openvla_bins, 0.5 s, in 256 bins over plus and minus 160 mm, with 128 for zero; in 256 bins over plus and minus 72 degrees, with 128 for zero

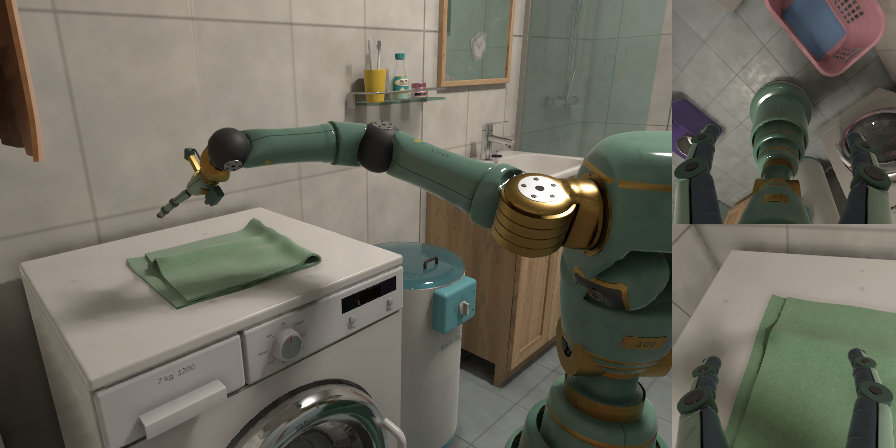R -268 -31 833, -59 49 64, 60 -26 76, 83, tips 0 -50 96, 0 49 97. L 423 125 379, 4 95 30, -100 1 8, 83, tips 0 50 96, 0 -49 97. Camera 1204, -3 -95 -30

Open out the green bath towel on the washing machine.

124 148 138 126 132 127 239 128 131 128 128 125 128 128 128 128 128 128 128 255 128 128 128 128 128 128
